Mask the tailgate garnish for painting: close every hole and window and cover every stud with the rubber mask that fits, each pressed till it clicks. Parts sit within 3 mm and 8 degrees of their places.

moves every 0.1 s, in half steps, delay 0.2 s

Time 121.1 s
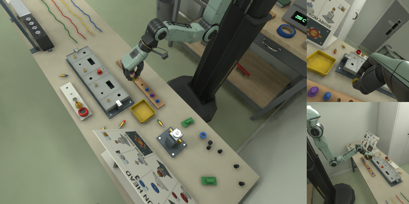C561 R476677376496600498412495452000t519544648i522569649m508553580r487550571e570652438

R400498458
R403498460m500501497r500501498
R411504462
R427510469
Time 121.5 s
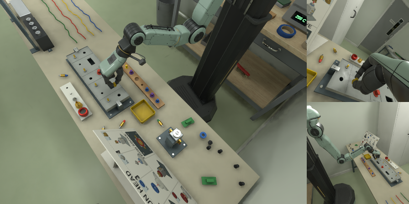C561 R456677368496600498412496452000t519544648i522569649m508553577r486551569e555647430

R451516479
R473520489
R489514498
R498506500
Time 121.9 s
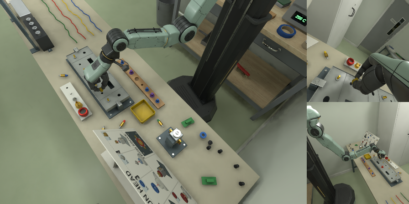C561 R442679362497600498412496452000t519544648i522569649m508554575r486551568e542640423

hold
hold
R502504502
R503508504
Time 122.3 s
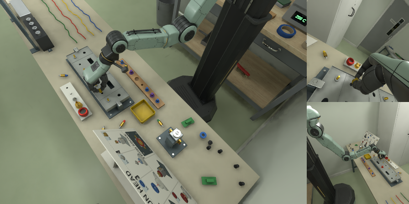C561 R441681362496600498412495452000t519544648i522569649m508554575r486551568e541640422

R502512502
R500514500
R500514500
R500516500
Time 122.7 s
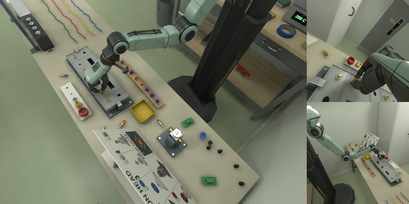C561 R441683362495600498412495452000t519544648i522569649m508554575r486551568e542641423

R502518502
R502520502
R502524502
R502528502
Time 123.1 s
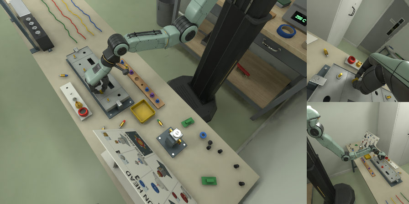C561 R441685362495600498412494452000t519545648i522569649m508554575r486551568e542641423

R502528502
R500522500
hold
hold
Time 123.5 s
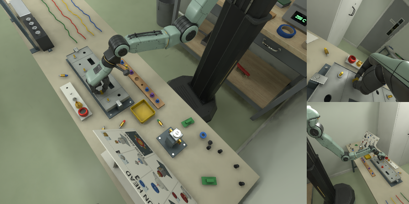C561 R442686362495600497412494452000t519544648i522569649m508554575r486551568e543641423

R500514500t501508498i501492498
R500508500t500501500i500499500
R500504500t500499500i500501500
R500500500
R502498502t500499500i500501500
R502492502
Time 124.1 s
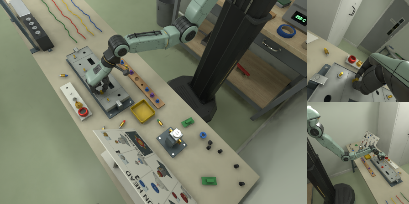C561 R441686362495600498412495452000t519543648i522570649m508554575r486551568e543641423

R506472499t500495500i499505500m500500501r500500501
R518454497500498498500t501491500i499510500m500500502r500498506
R554454496500496498500i499510500m500498508r500499506
R590464493500494498500t500495500i499504500m500499506r500499507
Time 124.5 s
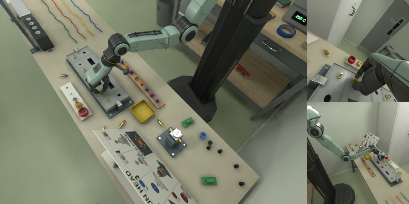C561 R442683362495600498412495452003t519541648i521573650m508554576r486551568e543641423

R616478490498494498500m500499508r500499506
R628492487498494498500m500500506r500499505
R634502488499492496500t500499500m500500506r500499503
R634504488499492494500m500500503
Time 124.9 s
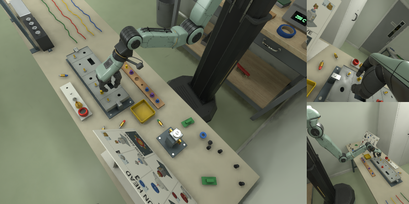C561 R460675360496600496414494449015t519533648i520581650m508552583r487549576e554646426

R632502488499492494500
R632502488497490494500m500501501
R632502488497490494500
R633502490497490494500
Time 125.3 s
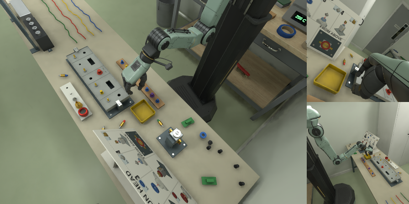C561 R489675358497600495417495445015t519532648i520581650m508552589r487548579e572652435

R633502490497490494500
R630502489499488494500
R627502483499488494500
R624502476497490494500
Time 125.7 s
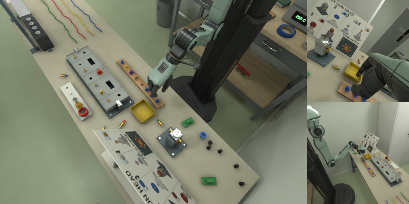C561 R522675355500600492421495438015t519532648i520581650m508553589r487548579e587654449

R616502459497490494500
R608500438497488494500
R593502415497488494500
R577502393497488494500
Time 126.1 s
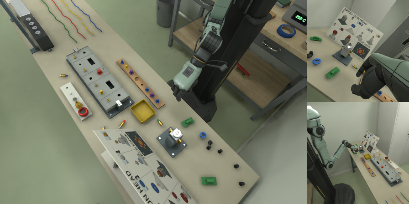C561 R548675348503600491426496433015t519532648i520581650m508553589r487548579e587654452

R569500383497488494500
R566500381497490494500
R565500385495490495500
R565498385495488495500
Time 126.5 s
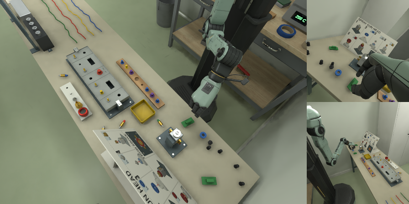C561 R565675325506599490432497427015t519532648i520581650m508553589r487548579e585653432

R565498383495490497500
R563498384495490497500
R565498383495490497500
R567498385495492497500
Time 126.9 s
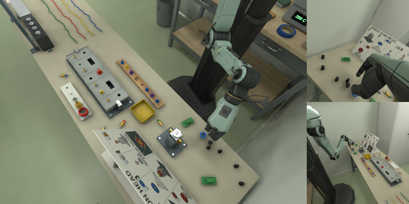C561 R579675300509599488437497422015t519532648i520581650m508553589r487548579e587647411

R564500392495492497500
R560504399495492497500
R552514410495494497500
R539532429496496499500
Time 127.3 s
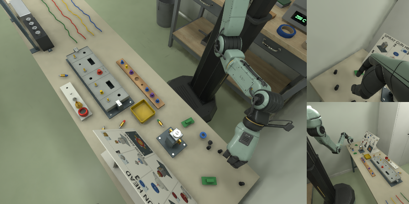C561 R591675278512599488442497419015t519532648i520581650m508553589r487548579e591640396

R532546443496494499500
R523558459495494497500
R512570477495496497500
R504568491496496499500
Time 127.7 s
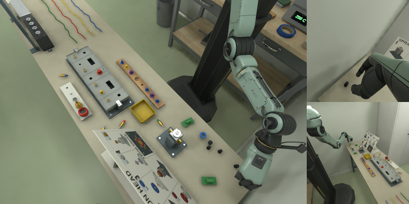C561 R601684260514598487446496416015t519532648i520581650m508553589r487548579e595627380

R502554498
R500534500
R500514500
hold
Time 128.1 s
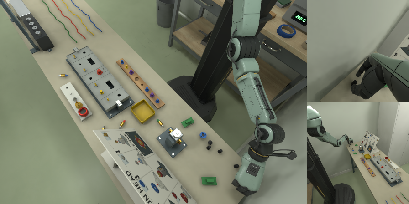C561 R602696258515598486448496415015t519532648i520581650m508553589r487548579e595625377

hold
R500502502t501501500
Rt500504500i500497500
Rt500504500
Rt500504500i500497500
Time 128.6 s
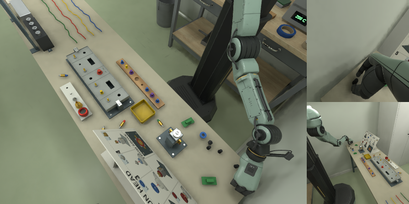C561 R602698258515598485448495415015t519533648i520581650m508553589r487548579e595625377

Rt500503500i500497500
R500500500t500503500i500497500
Rt500503500i500497500
Rt500503500i500496500
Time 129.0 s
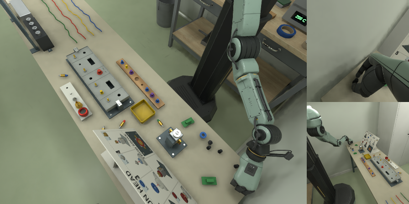C561 R602698258515598485448495415009t519537648i521577650m508553589r487548579e595625377

Rt500503500
Rt500503500i501496500
R500494502t500503500i501496500
R500484502t500499500i500501500
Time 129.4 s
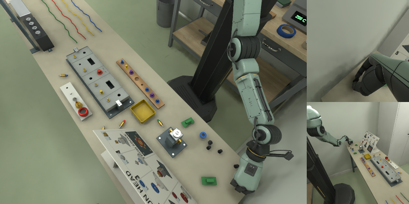C561 R602698258515598485448495415003t520541648i521573650m508553590r487548579e595625377

R500468502t501506498i501495498m500500499r500500499
R498450502t501513496i501488496m500499496r500500496
R494434511t502517494i503484494
R488420521m500500496r500500496
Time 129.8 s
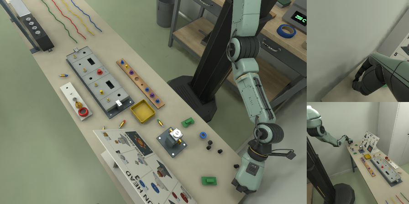C561 R602694258515598485448495415001t520542648i522572650m508553589r487548579e595626378

R479430539i502485495m500500496r500500497
R468454557m500500496r500500497
R461474571m500500496r500501497
R451484583m500500496r500501497
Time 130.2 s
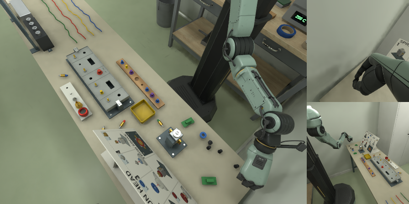C561 R600679263515598485448494415000t519544648i522570649m508553584r487548574e593632385

R440494599
R434502611m500500497r500501497
R433504615
R433502615m500501498r500501498
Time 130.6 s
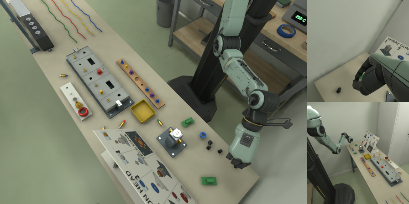C561 R587674285515598484448494415000t519544648i521570650m508553579r487549570e587646407

R435500615
R437502614
R437504614
R435502615
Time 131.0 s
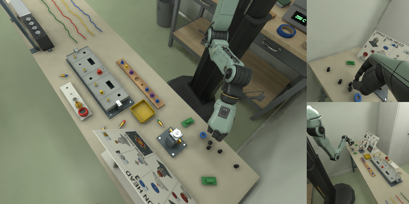C561 R575674307515598484448494415000t519544648i521570650m508553577r487551568e584651424

R433502615502500500500
R426504602
R418504581
R410504562
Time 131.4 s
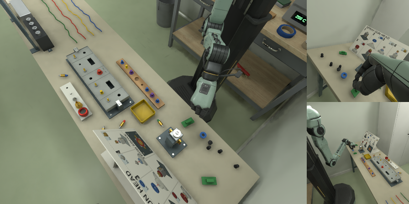C561 R561674332515598484448494415000t519544648i521570650m508554577r487551568e585654446

R398504540
R388502522
R378502512
R371502507
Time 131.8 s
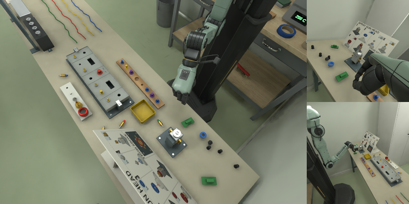C561 R541675347516598484448495415000t519544648i521570650m508554577r487551568e588654450

R366500504
R366500504
R369502505
R369502507
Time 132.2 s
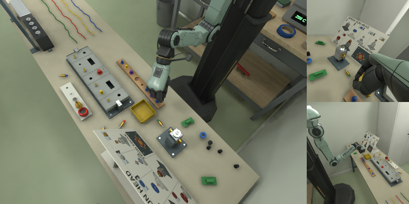C561 R509675349516598485448495414000t519544648i521570650m508554577r487551568e571652436

R369498507
R369496505
R373498504
R382502503
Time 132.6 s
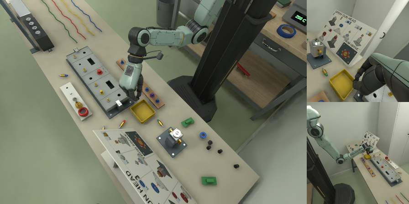C561 R484675350516598485449496414000t519544648i521570650m508554577r487551568e556648429

R400504501t504515495m500501499r500501500
R421508501
R447514500
R469520500
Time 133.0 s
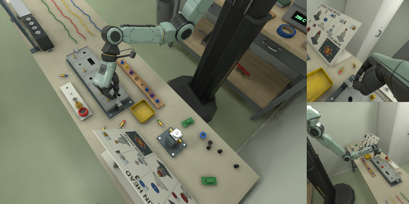C561 R458676351516598485449496414000t520544648i521570650m508554576r487551568e536638424

R487514498
hold
hold
hold
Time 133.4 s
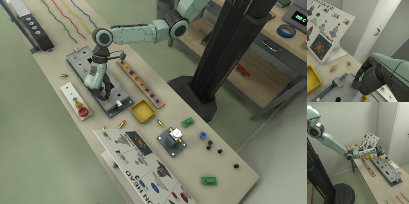C561 R450679351516598485448496415000t521544648i521570650m508555576r487552568e530634423

R502504502498500500500
R505508503496500501500
R503512504
R502514502
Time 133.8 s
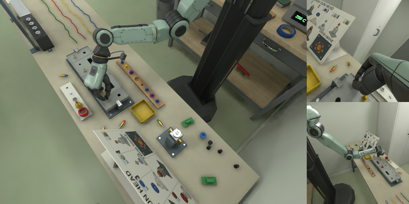C561 R450679351515598484448494415000t521544648i521570650m508555576r487552568e531635423

R500516500t502515495
R500516500
R500514500
R500514500
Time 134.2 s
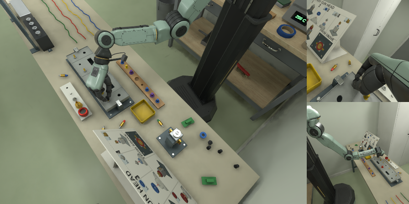C561 R450682352515597484448494415000t521544648i521570650m508555576r487552568e532635424

R500514502
R500514502
R500518502
R500522502
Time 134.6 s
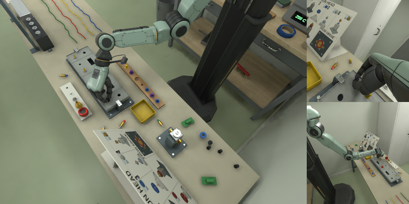C561 R450685352515597483448493415000t521543648i521570650m508555576r487552568e532635424

R500522502
hold
hold
R502514500t500507498i501492498
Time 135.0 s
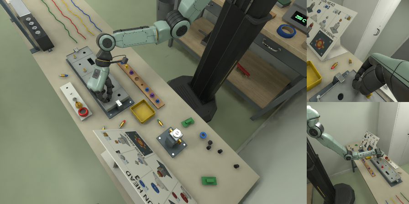C561 R450686352514597483448492415000t521544648i521570650m508555576r487552568e532635424

R502508500t499500500i500499500
R502504500t500499500i500501500
R502500500
R500498500t500499500
R500492500i500501500
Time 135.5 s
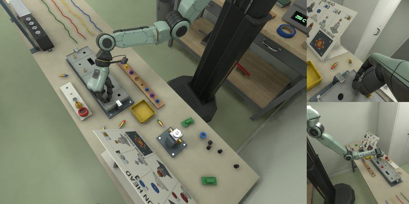C561 R450686352515597483448493415002t521542648i521572650m508555576r487552568e532635424

R500472502t500495500i499505500m500500501r500500501
R502448500500498502500t500493500i499507499m500501504r500498505
R507422495500496502500t499494500i499505500m500498508r500499506
R517404482500496502500m500498509r500499506
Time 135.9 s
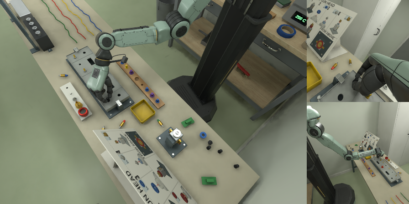C561 R450683352515597483448493415005t521540648i521574650m508555576r487552568e532635424

R535400461502494502500r500499506
R553412439502494502500r500498505
R570436419502494502500t499499501m499500503r500499504
R580462407502492502500
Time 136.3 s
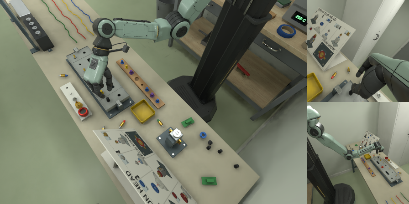C561 R454663348513598484451493413013t520534648i520580650m508553585r487549576e532634421

R585482402502492502500m500500503
R585494402501492504500m500500502
R587498404501492504500
R589498405501492504500
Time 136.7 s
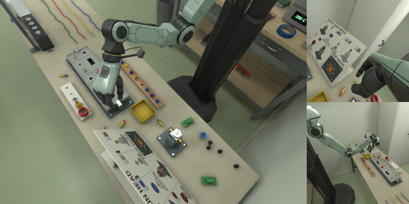C561 R471654328512598487455494411014t519533649i520580650m508552588r487548580e537634412

R590498407501492504500
R595500410501492504500
R600502415501492504500
R603502421501492504500
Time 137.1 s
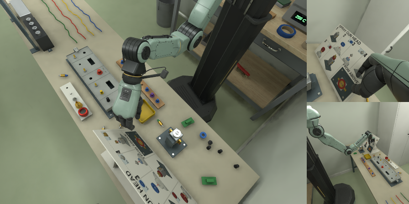C561 R490653307509599489461493408013t519533649i520580650m508552590r487548580e545633402

R606500428501492504500
R609500432501492504500
R612500435501492504500
R614500439501490504500
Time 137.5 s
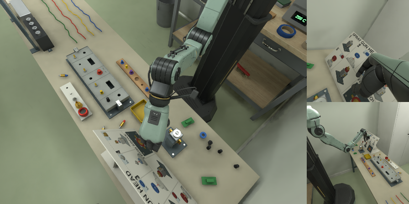C561 R516654287507599491468494406013t519533649i520580650m508552590r487548580e557632391

R615500443501490504500
R616506445501492504500
R612518448501494504500
R606536449501494504500
